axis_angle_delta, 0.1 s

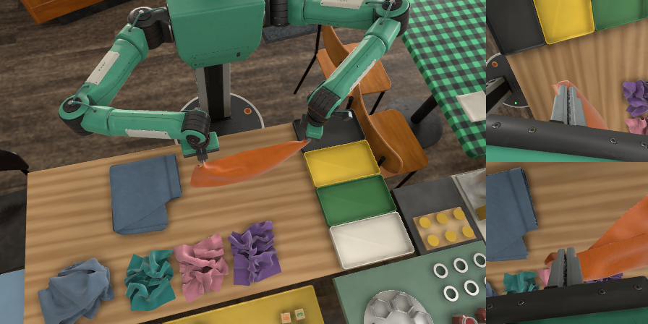R 560 -155 287, 0 1 -100, 0 100 1, 2. L 566 219 288, 0 0 -100, 90 -43 0, 2. Base. Camera 1034 -170 1293, -39 13 -91, 25 97 3

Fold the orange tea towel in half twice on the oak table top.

right rotation: -0.66 0.64 -0.39 0.1; gripper: 0.0
left position: 0.0 0.0 0.0; rotation: 0.47 0.12 0.88 0.1; gripper: 0.2
base: 0.0 0.0 0.0
